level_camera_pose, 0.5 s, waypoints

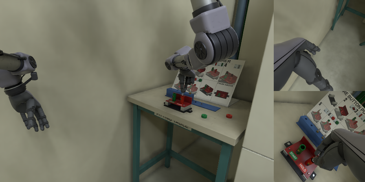R 258 275 907, 0 100 0, 47 0 88, 5, tips 15 35 124, 21 56 126, 5 54 125, -12 42 58, -28 40 53. L -362 318 567, 40 79 -46, 12 -54 -83, 96, tips 15 12 123, 26 -105 124, 5 -106 125, -16 -106 122, -40 -102 103. Base. Camera 1253, 0 30 95, 100 -1 0
R565569477500600500547500588005t500500500i500500500m500500500r500500500l500500500 L409580392540579454512446417096t500500500i500500500m500500500r500500500l500500500 B500500500

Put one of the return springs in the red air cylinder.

R565571477500600500547500588000t501506498i500496499m500498499
